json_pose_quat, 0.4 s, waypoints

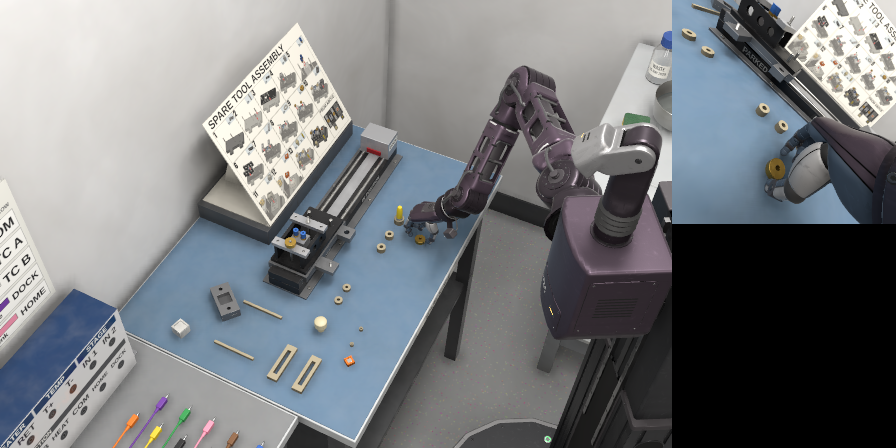R 292 -412 871, 3 -1 -100, 87 -50 3, 22, tips 12 15 104, 13 63 105, 5 36 62, -8 34 56, -18 33 50. Base. Camera 513 865 2391, -1 -66 -75, -100 4 -2
{"arm": {"position": [0.292, -0.412, 0.871], "rotation": [0.012, 0.865, 0.501, 0.008], "gripper": 0.022, "thumb": [0.012, 0.015, 0.104], "index": [0.013, 0.063, 0.105], "middle": [0.005, 0.036, 0.062], "ring": [-0.008, 0.034, 0.056], "little": [-0.018, 0.033, 0.050]}, "base": [0.000, 0.000, 0.000]}

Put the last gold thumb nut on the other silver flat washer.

{"arm": {"position": [0.292, -0.413, 0.863], "rotation": [0.009, 0.865, 0.501, 0.005], "gripper": 0.021, "ring": [-0.008, 0.034, 0.055]}}
